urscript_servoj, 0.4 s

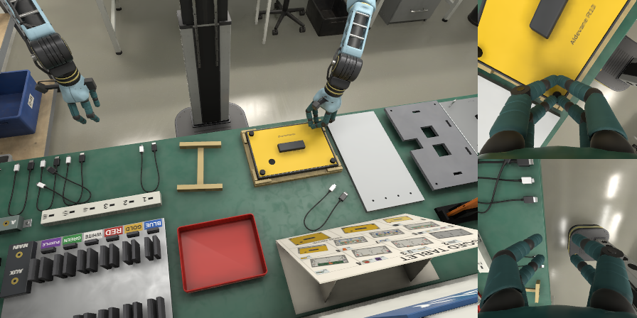R joints 75 90 -98 113 81 -69 -155, 364 -418 940, -1 0 -100, -100 1 1, 42, tips 19 -30 131, 19 29 131, -19 29 131, -19 -29 131. L joints 39 59 -62 92 -109 64 -122, 473 293 859, 11 -18 -98, -87 -50 0, 0, tips 19 5 130, 19 -5 130, -19 -8 131, -19 7 131. Torso joints 799. Base. Camera 1008 -131 1631, -49 15 -86, 21 98 5
servoj([1.3046, 1.5685, -1.7064, 1.9659, 1.4156, -1.2102, -2.7105]) # right
rq_move(158) # right
set_thumb([0.019, -0.030, 0.131]) # right
set_index([0.019, 0.029, 0.131]) # right
set_middle([-0.019, 0.029, 0.131]) # right
set_ring([-0.019, -0.029, 0.131]) # right
servoj([0.6879, 1.0232, -1.0782, 1.6022, -1.8976, 1.1137, -2.1353]) # left
rq_move(255) # left
set_thumb([0.019, 0.005, 0.130]) # left
set_index([0.019, -0.005, 0.130]) # left
set_middle([-0.019, -0.008, 0.131]) # left
set_ring([-0.019, 0.007, 0.131]) # left
set_torso([0.799])
set_base([0.000, 0.000, 0.0000])

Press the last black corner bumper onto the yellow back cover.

servoj([1.3048, 1.5698, -1.7063, 1.9670, 1.4155, -1.2101, -2.7106]) # right
set_thumb([0.019, -0.029, 0.131]) # right
servoj([0.6879, 1.0215, -1.0783, 1.5973, -1.8951, 1.1136, -2.1391]) # left
rq_move(207) # left
set_thumb([0.019, 0.019, 0.131]) # left
set_index([0.019, -0.018, 0.130]) # left
set_middle([-0.019, -0.024, 0.131]) # left
set_ring([-0.019, 0.021, 0.131]) # left
set_base([0.000, 0.000, 0.0001])
